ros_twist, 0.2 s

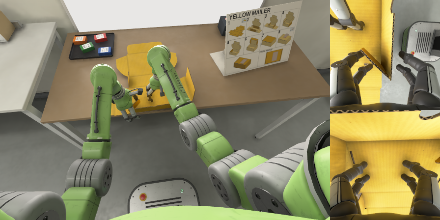R 562 -48 757, 1 1 -100, -3 100 0, 79, tips 18 -47 146, 18 48 146, -18 48 147, -18 -47 146. L 480 85 777, 1 -24 -97, -100 -3 0, 75, tips 19 38 146, 18 -52 147, -18 -38 147, -18 37 147. Base. Camera 94 -8 1427, 50 -7 -87, -13 -99 0

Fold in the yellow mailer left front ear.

right_twist: {linear: {x: 0.000, y: 0.000, z: 0.000}, angular: {x: 0.00, y: 0.00, z: 0.00}}
right_gripper: {position: 0.079}
right_thumb: {thumb_x: 0.000, thumb_y: 0.000, thumb_z: 0.000}
right_index: {index_x: 0.000, index_y: 0.000, index_z: 0.000}
right_middle: {middle_x: 0.000, middle_y: 0.000, middle_z: 0.000}
right_ring: {ring_x: 0.000, ring_y: -0.005, ring_z: 0.005}
left_twist: {linear: {x: 0.007, y: -0.012, z: 0.003}, angular: {x: 0.00, y: 0.00, z: 0.00}}
left_gripper: {position: 0.065}
left_thumb: {thumb_x: 0.000, thumb_y: -0.043, thumb_z: 0.000}
left_index: {index_x: 0.000, index_y: 0.000, index_z: 0.000}
left_middle: {middle_x: 0.000, middle_y: 0.037, middle_z: 0.000}
left_ring: {ring_x: 0.000, ring_y: -0.037, ring_z: 0.000}
cmd_vel: {linear: {x: 0.000, y: 0.000}, angular: {z: 0.00}}
